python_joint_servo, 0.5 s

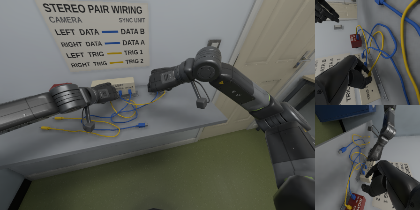R joints 82 49 -51 117 -103 66 139, 515 -122 133, 71 0 -71, 0 100 0, 10, tips 15 29 124, 15 65 125, 6 44 74, -10 40 66, -22 39 60. L joints 100 41 -92 107 45 -45 -8, 608 93 58, 77 20 -60, -25 97 1, 0, tips 15 -38 124, 16 -60 125, 7 -45 63, -10 -43 56, -22 -42 51. Torso joints 230. Base. Camera 129 -22 396, 73 -20 -65, -24 -97 3
right.servo_j([1.427, 0.854, -0.892, 2.044, -1.792, 1.154, 2.434])
right.gripper.move(0.010)
right.move_thumb(0.015, 0.029, 0.124)
right.move_index(0.015, 0.065, 0.125)
right.move_middle(0.006, 0.044, 0.074)
right.move_ring(-0.010, 0.040, 0.066)
right.move_little(-0.022, 0.039, 0.060)
left.servo_j([1.739, 0.721, -1.613, 1.874, 0.781, -0.793, -0.131])
left.gripper.move(0.000)
left.move_thumb(0.015, -0.038, 0.124)
left.move_index(0.016, -0.060, 0.125)
left.move_middle(0.007, -0.045, 0.063)
left.move_ring(-0.010, -0.043, 0.056)
left.move_little(-0.022, -0.042, 0.051)
torso.move(0.230)
base.move(0.000, 0.000, 0.000)

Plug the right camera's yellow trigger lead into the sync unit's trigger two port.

right.servo_j([1.426, 0.855, -0.893, 2.044, -1.792, 1.153, 2.434])
right.move_ring(-0.010, 0.040, 0.065)
right.move_little(-0.021, 0.039, 0.060)
left.servo_j([1.815, 0.756, -1.735, 1.752, 1.194, -0.473, -0.614])
left.move_thumb(0.017, -0.050, 0.120)
left.move_index(0.018, -0.047, 0.121)
left.move_little(-0.021, -0.041, 0.052)
